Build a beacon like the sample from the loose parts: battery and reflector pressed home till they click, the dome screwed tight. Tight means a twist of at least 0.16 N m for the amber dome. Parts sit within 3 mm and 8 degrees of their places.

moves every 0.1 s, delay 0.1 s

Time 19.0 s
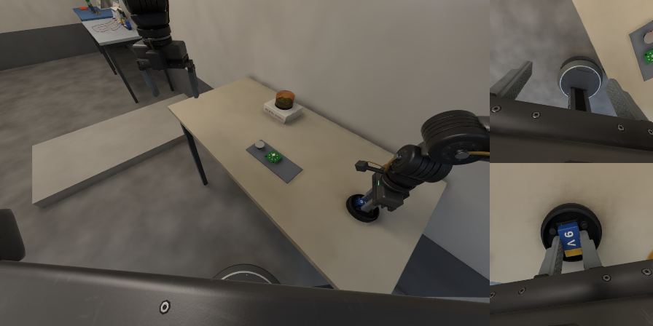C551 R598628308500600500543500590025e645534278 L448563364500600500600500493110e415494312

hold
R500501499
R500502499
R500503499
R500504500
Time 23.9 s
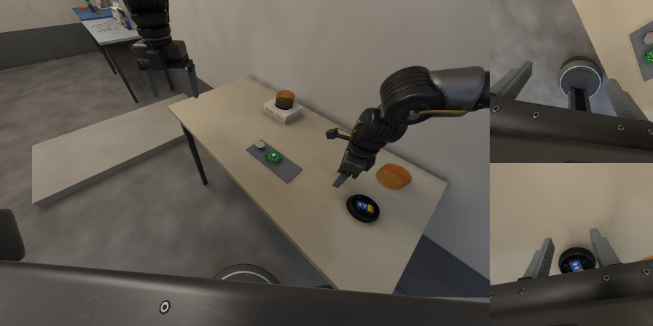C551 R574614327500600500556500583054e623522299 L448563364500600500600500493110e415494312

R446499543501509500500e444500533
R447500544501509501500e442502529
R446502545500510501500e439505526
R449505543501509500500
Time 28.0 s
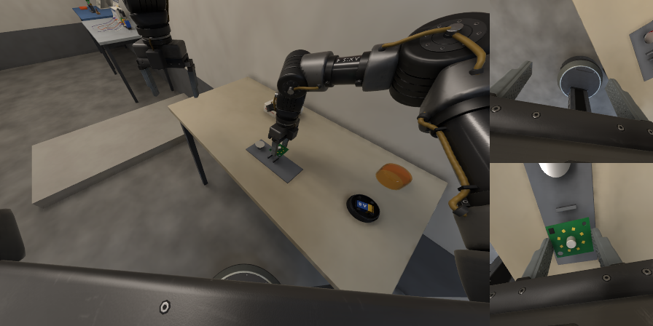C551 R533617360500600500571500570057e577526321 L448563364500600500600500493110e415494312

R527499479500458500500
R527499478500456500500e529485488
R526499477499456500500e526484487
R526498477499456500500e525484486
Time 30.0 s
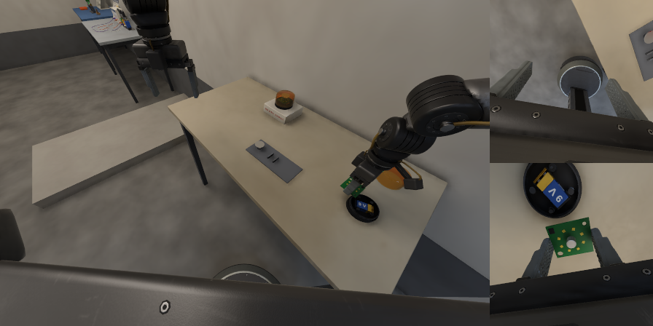C551 R586615318500600500420500440057e635521287 L448563364500600500600500493110e415494312

R525510480500473500500
R518510486500485499500
R510507492500494499500
hold
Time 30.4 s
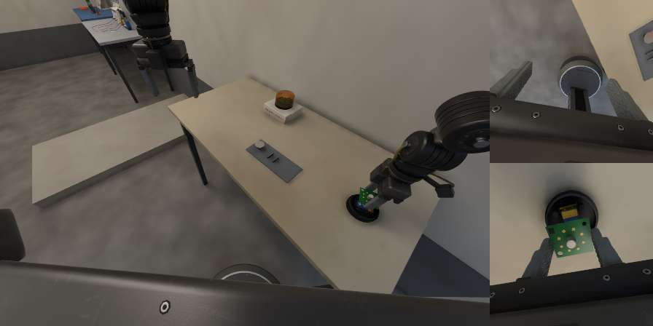C551 R597618309499600500455500411057e643525277 L448563364500600500600500493110e415494312

hold
hold
hold
R500508499500498500500
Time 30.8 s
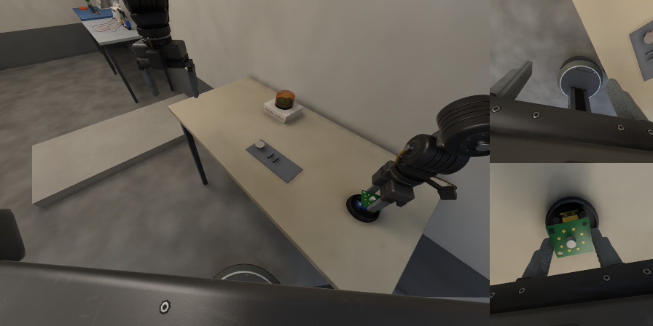C551 R599619308500600500458500409057e644525276 L448563364500600500600500493110e415494312

R500515499500497500500
R500516499500497500500
R500511499
R499506499
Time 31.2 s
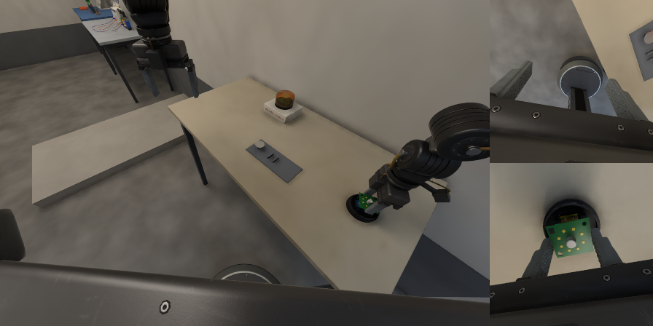C551 R599623308500600500460500408057e644528278 L448563364500600500600500493110e415494312

Re502506500
hold
hold
hold
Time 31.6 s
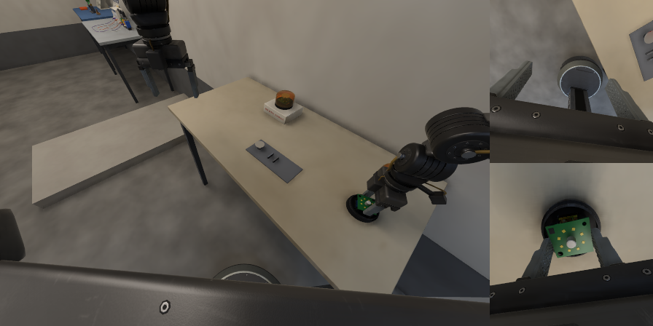C551 R598625308500600500461500408057e644530278 L448563364500600500600500493110e415494312

R501500500
R501501500
R501503500
R501505500
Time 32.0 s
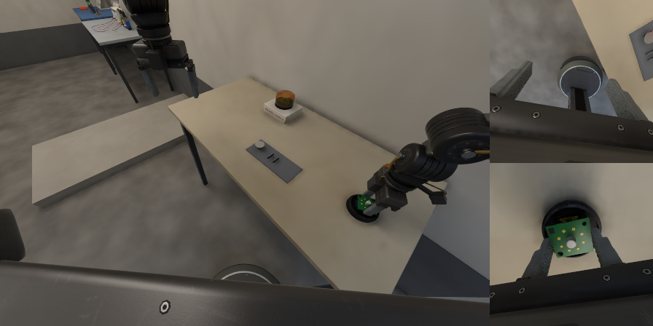C551 R599626308500600500461500408057e645530278 L448563364500600500600500493110e415494312

R500505499
R500506499
hold
hold
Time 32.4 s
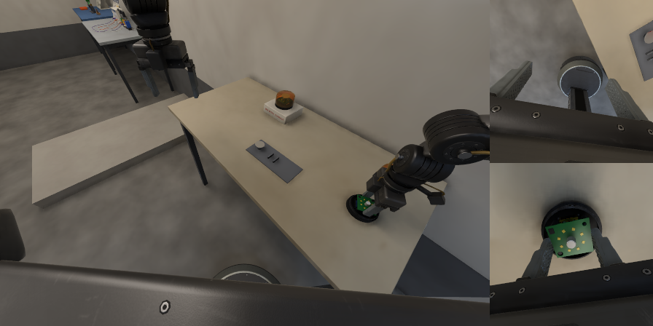C551 R599627308501600500461500408057e645531278 L448563364500600500600500493110e415494312

hold
R501501500
R501498500
R501497500
hold
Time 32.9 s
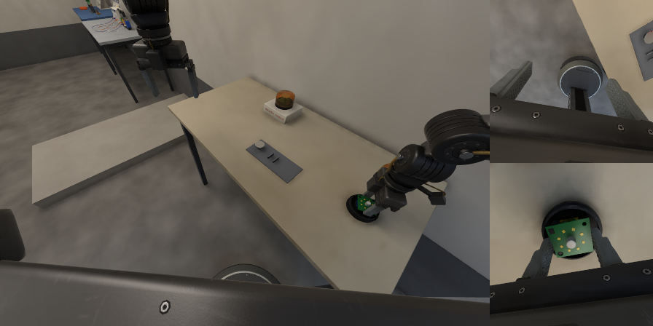C551 R599626308500600500461500408057e645531277 L448563364500600500600500493110e415494312

hold
R499499500
hold
hold
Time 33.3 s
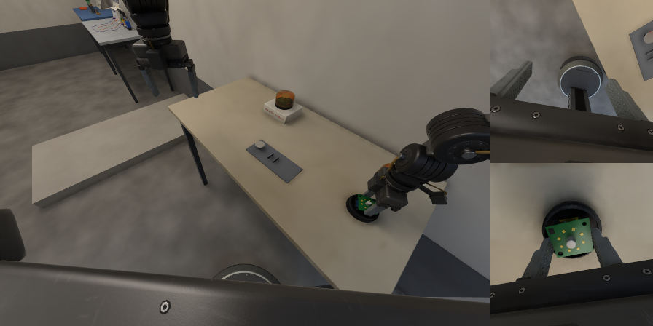C551 R599626308500600500461500408057e645531277 L448563364500600500600500493110e415494312

R499500499
hold
hold
hold
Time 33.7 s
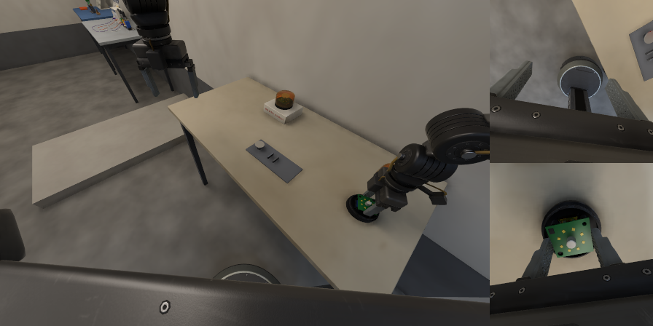C551 R599626307500600500461500408057e645531277 L448563364500600500600500493110e415494312

hold
R500501500
R499503500
R499504500
R499505500
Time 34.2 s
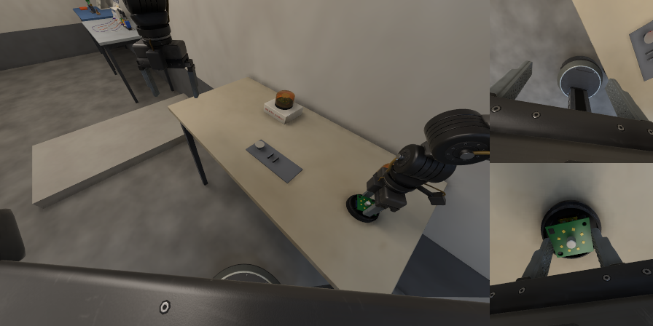C551 R599626308500600500461501408057e644531278 L448563364500600500600500493110e415494312

R499506500
hold
hold
hold
R499501499
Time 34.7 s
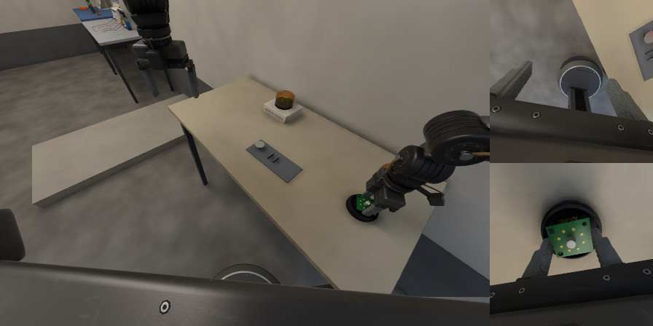C551 R599627308501600501461502408057e645531278 L448563364500600500600500493110e415494312

R499497499
R499496499
hold
hold
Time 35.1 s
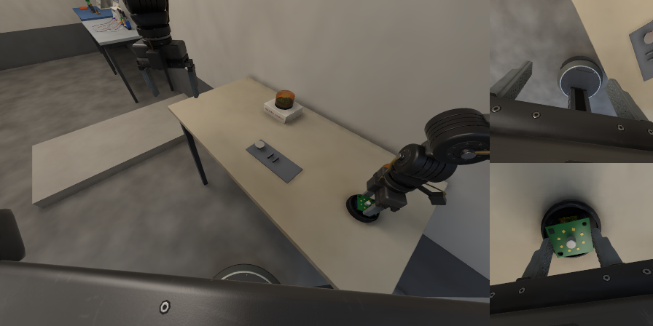C551 R598626307500600500461500408057e644531277 L448563364500600500600500493110e415494312

hold
hold
R501500500
R501499500
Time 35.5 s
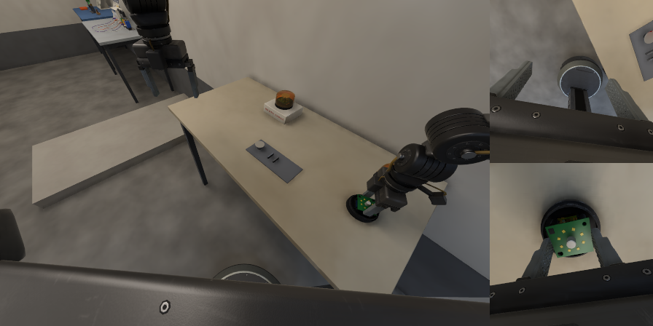C551 R598626307500600500461500408057e644531278 L448563364500600500600500493110e415494312

R501499500
hold
hold
R500501500
R501502500
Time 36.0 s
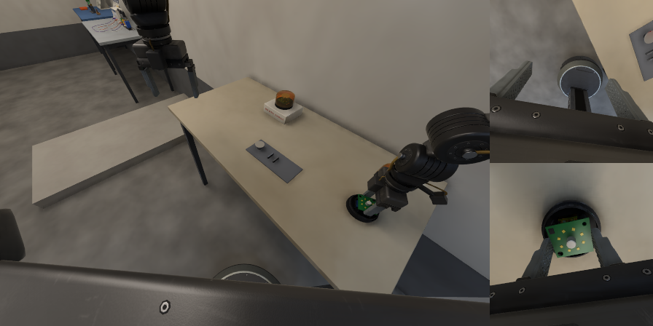C551 R599625307500600500461500408057e645531277 L448563364500600500600500493110e415494312

R501503500
R500504500
R500505500
R500506500
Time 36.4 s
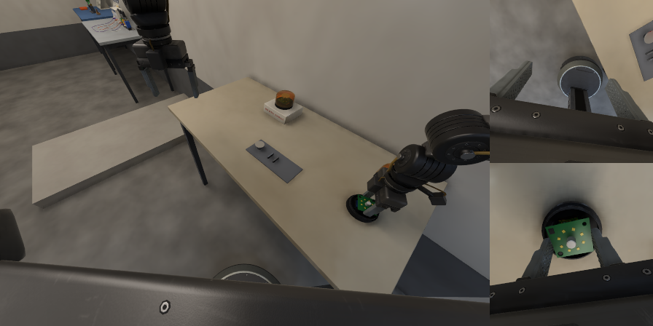C551 R599626307500600500461500408057e645531278 L448563364500600500600500493110e415494312

hold
hold
R500505500
hold
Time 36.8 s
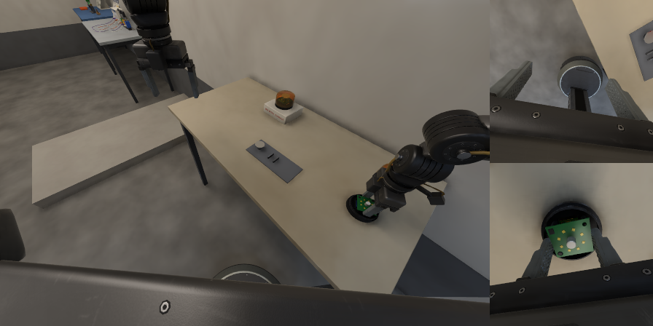C551 R599627308501600500461500408057e645532278 L448563364500600500600500493110e415494312

hold
R500500500
R500495500
hold
